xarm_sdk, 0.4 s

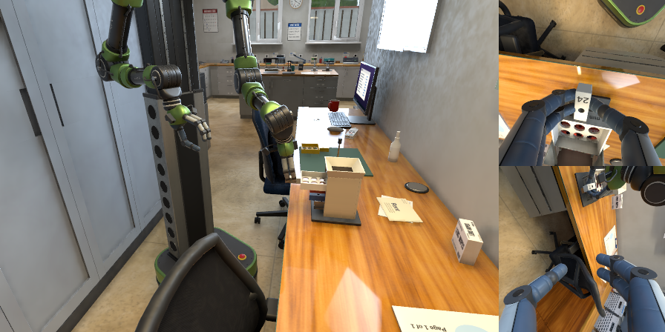R 301 -194 293, 74 16 -66, 63 18 75, 42, tips 0 -30 145, 12 29 147, -12 29 147. L 501 50 137, 25 2 -97, -54 84 -12, 13, tips 0 17 144, 12 -14 146, -12 -14 146. Base. Camera 1010 -728 600, -62 67 -41, 74 67 -1
right.set_servo_cartesian([301.1, -193.9, 292.6, 131.2, 1.8, 103.8])
right.set_gripper_position(285)
right.move_thumb(0.0, -30.3, 145.2)
right.move_index(11.5, 29.0, 146.7)
right.move_middle(-11.5, 29.0, 146.7)
left.set_servo_cartesian([501.4, 50.4, 137.1, -172.7, 12.6, -145.7])
left.set_gripper_position(90)
left.move_thumb(0.0, 16.6, 144.2)
left.move_index(11.5, -13.5, 146.4)
left.move_middle(-11.5, -14.3, 146.5)
base.move(0.0, 0.0, 0.0)

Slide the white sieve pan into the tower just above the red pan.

right.set_servo_cartesian([300.9, -194.0, 292.7, 131.2, 1.8, 103.8])
right.set_gripper_position(286)
right.move_thumb(0.0, -30.3, 146.0)
right.move_index(11.5, 29.5, 146.5)
right.move_middle(-11.5, 29.5, 146.5)
left.set_servo_cartesian([540.2, 74.8, 136.6, -172.7, 12.7, -145.7])
left.set_gripper_position(0)
left.move_thumb(0.0, -10.0, 130.7)
left.move_index(11.5, 10.3, 134.6)
left.move_middle(-11.5, 9.9, 134.2)
